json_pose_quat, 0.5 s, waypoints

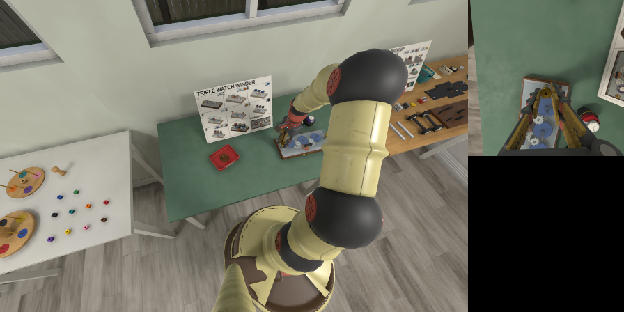R 527 -134 80, 0 0 -100, 94 35 0, 23. Base. Camera 42 184 886, 47 -4 -88, -9 -100 0
{"arm": {"position": [0.527, -0.134, 0.080], "rotation": [0.001, 0.570, 0.821, -0.001], "gripper": 0.023}, "base": [0.000, 0.000, 0.000]}

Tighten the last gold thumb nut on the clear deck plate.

{"arm": {"position": [0.528, -0.135, 0.081], "rotation": [0.000, 0.559, 0.829, -0.001], "gripper": 0.018}, "base": [0.000, 0.001, 0.000]}
